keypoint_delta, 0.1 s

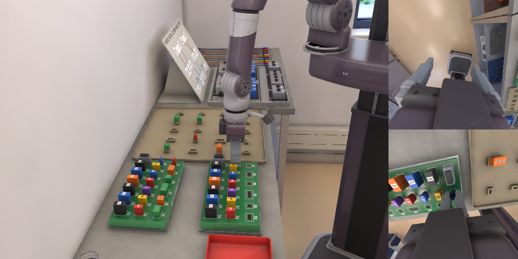R 95 583 940, 0 100 0, 12 0 99, 13. L 418 450 539, 0 100 0, -81 0 59, 94. Base. Camera 644, -2 46 89, 100 4 0

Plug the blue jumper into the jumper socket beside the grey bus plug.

R501511501501500513498500487 L500500500 B500500500
